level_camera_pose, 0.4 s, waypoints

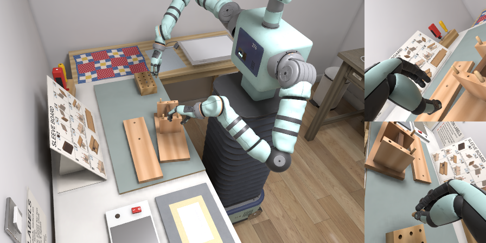R -90 851 1202, 0 100 0, -42 0 -91, 0, tips 13 34 104, 19 45 104, 5 46 105. L 18 825 840, -33 93 15, 93 35 -12, 36, tips 13 -15 105, 18 -64 106, 4 -64 105. Base. Camera 1867, 3 70 71, 100 -5 0
R477713551500600500458500409000t500500500i500500500m500500500 L504706460467593515593535488036t500500500i500500500m500500500 B500500500

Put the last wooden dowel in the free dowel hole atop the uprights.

R497709517500600500458500409000t500506498i500499500m500497498 L505706460467593515593535488037t500501500m500499500
